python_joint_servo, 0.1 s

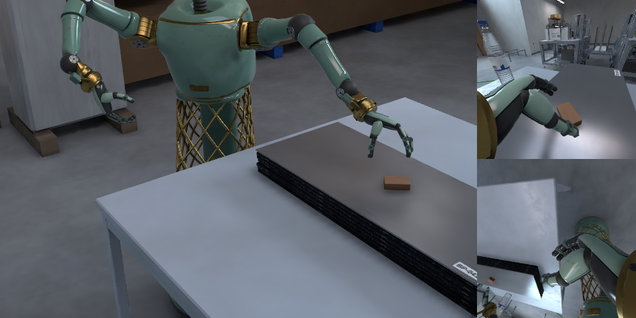R joints 139 33 10 96 18 -53 70, 409 -113 205, 6 99 -12, -6 -11 -99, 40, tips 13 13 105, 18 65 105, 4 66 106. L joints 121 35 -29 70 18 12 49, 469 572 147, 67 10 -73, 6 -99 -9, 78, tips 13 6 104, 18 -85 105, 3 -85 106. Torso joints 613. Camera 1995 542 904, -87 -20 -45, -20 98 -4
right.servo_j([2.424, 0.577, 0.173, 1.679, 0.312, -0.923, 1.230])
right.gripper.move(0.040)
right.move_thumb(0.013, 0.013, 0.105)
right.move_index(0.018, 0.065, 0.105)
right.move_middle(0.004, 0.066, 0.106)
left.servo_j([2.110, 0.608, -0.508, 1.220, 0.306, 0.210, 0.862])
left.gripper.move(0.078)
left.move_thumb(0.013, 0.006, 0.104)
left.move_index(0.018, -0.085, 0.105)
left.move_middle(0.003, -0.085, 0.106)
torso.move(0.613)

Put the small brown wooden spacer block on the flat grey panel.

right.servo_j([2.424, 0.576, 0.173, 1.678, 0.313, -0.922, 1.231])
right.move_index(0.018, 0.065, 0.106)
left.servo_j([2.327, 0.536, -0.592, 1.484, 0.283, 0.283, 0.842])
